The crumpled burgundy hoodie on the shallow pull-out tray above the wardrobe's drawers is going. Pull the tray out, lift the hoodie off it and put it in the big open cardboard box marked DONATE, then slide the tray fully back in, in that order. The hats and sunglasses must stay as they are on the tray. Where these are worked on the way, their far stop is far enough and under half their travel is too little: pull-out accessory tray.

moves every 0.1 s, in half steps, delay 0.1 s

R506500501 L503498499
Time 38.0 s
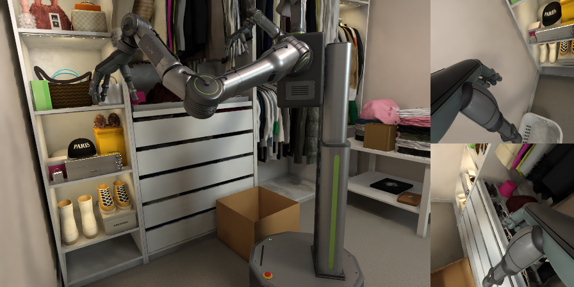C513 R534459697500600500403500524114t518487647i525624648m505625649r485625645l467623622e623442738 L410513492500600500597500476114t518513647i525376648m505376649r485375645l467377622e489513449

Rm500498500
Ri497500500m500477498r500488501l500497501
Ri495500500m500448482r500451492l502474508
Ri494500499m502436454r502430465l507437495
Rm503454449r503440437l509428462
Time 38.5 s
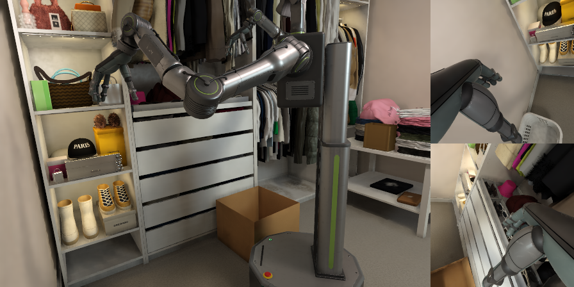C513 R534459697500600500403500524099t518487647i521623648m504585639r485591642l468606628e623442738 L410513492500600500597500476114t518513647i525376648m505376649r485375645l467377622e489513449

Rm502480464r503472444l506453446
Rl502487457
Rm500498492l499502481
Rm500500494l500502494
